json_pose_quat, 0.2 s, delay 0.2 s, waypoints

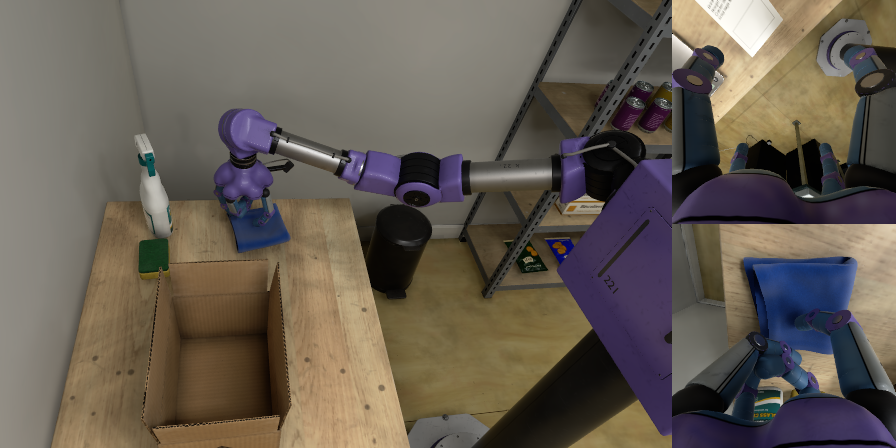R 714 -545 41, 0 0 -100, 60 80 0, 0, tips 0 20 148, 35 0 179, 0 -24 108, -35 0 179. L 444 406 299, 0 0 -100, 0 -100 0, 195, tips 0 110 179, 110 0 179, 0 -110 179, -110 0 179. Camera 781 300 940, -24 -64 -73, -97 21 13
{"right": {"position": [0.714, -0.545, 0.041], "rotation": [0.002, -0.315, -0.949, 0.001], "gripper": 0.000, "thumb": [0.000, 0.020, 0.148], "index": [0.035, 0.000, 0.179], "middle": [0.000, -0.024, 0.108], "ring": [-0.035, 0.000, 0.179]}, "left": {"position": [0.444, 0.406, 0.299], "rotation": [0.000, -1.000, 0.000, 0.000], "gripper": 0.195, "thumb": [0.000, 0.110, 0.179], "index": [0.110, 0.000, 0.179], "middle": [0.000, -0.110, 0.179], "ring": [-0.110, 0.000, 0.179]}}

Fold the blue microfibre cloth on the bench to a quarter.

{"right": {"position": [0.714, -0.545, 0.027], "rotation": [-0.002, -0.314, -0.950, 0.001], "gripper": 0.001, "thumb": [0.000, 0.028, 0.137], "index": [0.033, 0.000, 0.179], "middle": [0.000, -0.026, 0.113], "ring": [-0.034, 0.000, 0.179]}}
